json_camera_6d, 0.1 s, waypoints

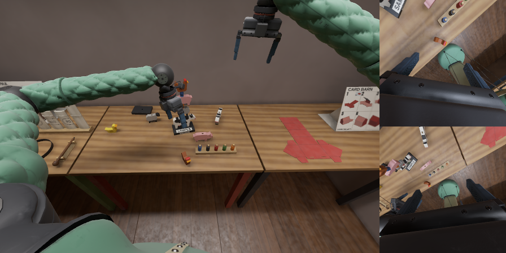R 236 -261 550, 0 71 70, 96 21 -21, 110. L -61 -28 669, 20 79 58, 60 36 -71, 110. Base. Camera 746, 0 -71 -70
{"right": {"position": [0.236, -0.261, 0.550], "rotation": [0.296, -0.671, 0.680, 0.955, 0.205, -0.213], "gripper": 0.110}, "left": {"position": [-0.061, -0.028, 0.669], "rotation": [0.771, -0.493, 0.403, 0.603, 0.362, -0.711], "gripper": 0.110}, "base": [0.000, 0.000, 0.000]}

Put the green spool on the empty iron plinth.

{"right": {"position": [0.235, -0.262, 0.550], "rotation": [0.295, -0.672, 0.679, 0.955, 0.206, -0.212], "gripper": 0.110}, "left": {"position": [-0.019, -0.009, 0.659], "rotation": [0.841, -0.425, 0.336, 0.518, 0.453, -0.725], "gripper": 0.110}, "base": [0.000, 0.000, 0.000]}
